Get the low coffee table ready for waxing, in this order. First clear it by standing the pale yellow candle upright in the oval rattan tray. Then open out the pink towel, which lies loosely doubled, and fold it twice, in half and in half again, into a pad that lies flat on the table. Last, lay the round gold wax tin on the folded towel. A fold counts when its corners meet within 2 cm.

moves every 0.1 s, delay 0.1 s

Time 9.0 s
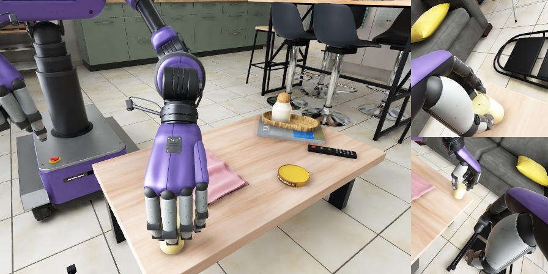C529 R383580407512599512568500427030t526543718i535621720m504576629r483570616l463568604e234504380 L476623366500600500503500600053t527460717i537380719m507380719r478385713l452382692e467553520

Rm499500500
Rm499501500 L500496501
L500486501
Rm499500500 L500473501
L500458501
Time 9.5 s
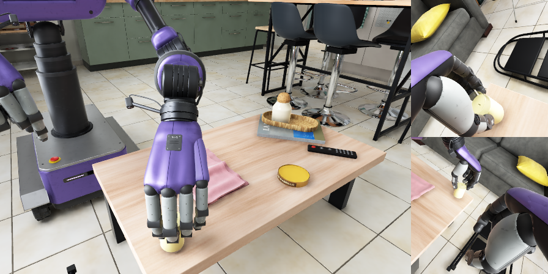C529 R383580407512599512568500427030t526543718i536622720m503576630r483570616l463568604e234504380 L476620367500600500503500600053t527460718i537381719m507380719r478386713l452382692e468553521

L503452505
L513455515
L524465527
L532480536
L536492541e524499524
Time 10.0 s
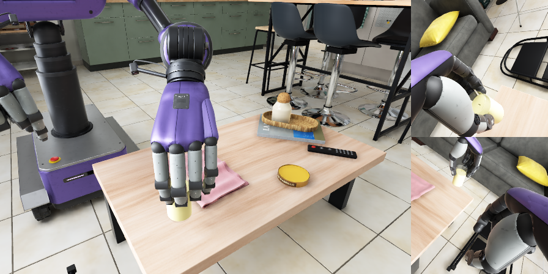C529 R383580407512599512568500427030t526543718i536622720m503576629r483570616l463568604e234504380 L483599374502600498503502600053t527460718i537381719m507380719r478386713l452382692e475551525

L537498543
L538498542
L537498542
L538498542
L538499543
